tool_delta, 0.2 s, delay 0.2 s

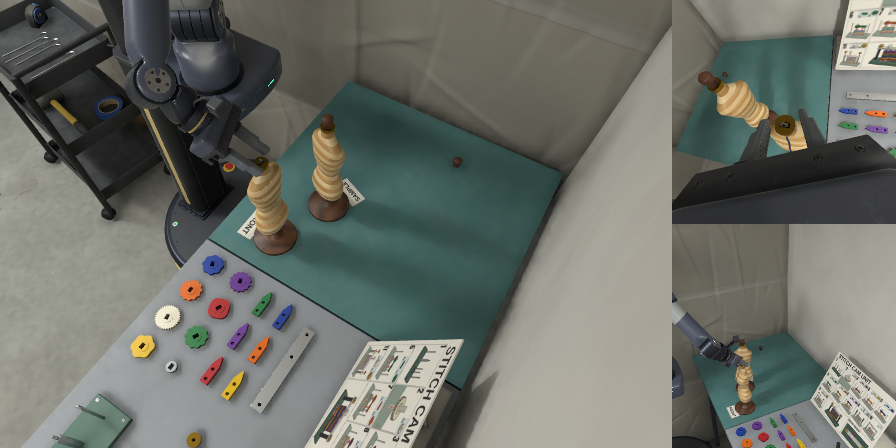R -140 697 574, 70 71 -11, -16 0 -99, 43. Base. Camera 986, 1 85 53, 100 -1 0

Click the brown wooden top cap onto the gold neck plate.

R511492485501499499500 B500500500
